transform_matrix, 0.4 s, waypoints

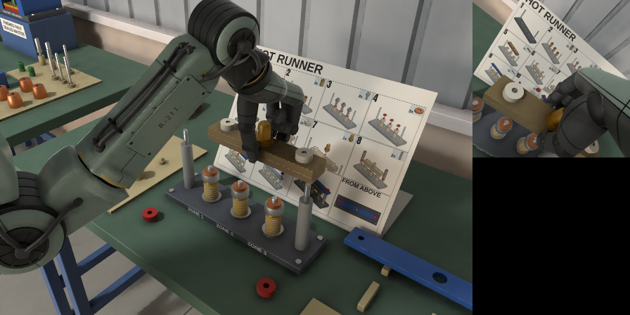R 513 196 201, -1 -2 -100, 78 62 -2, 37, tips 19 26 148, 31 83 150, 9 83 150, -13 51 67. Base. Camera 341 -407 597, 16 81 -56, 98 -20 -1
matrix: -0.620 0.784 -0.008 0.513 0.784 0.620 -0.016 0.196 -0.007 -0.016 -1.000 0.201; gripper: 0.037; thumb: 0.019 0.026 0.148; index: 0.031 0.083 0.150; middle: 0.009 0.083 0.150; ring: -0.013 0.051 0.067
base: 0.000 0.000 0.000

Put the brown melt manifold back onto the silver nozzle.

matrix: -0.633 0.775 0.001 0.490 0.775 0.633 0.004 0.232 0.003 0.003 -1.000 0.181; gripper: 0.022; thumb: 0.025 0.073 0.129; index: 0.028 0.057 0.142; middle: 0.007 0.060 0.140; ring: -0.013 0.051 0.068
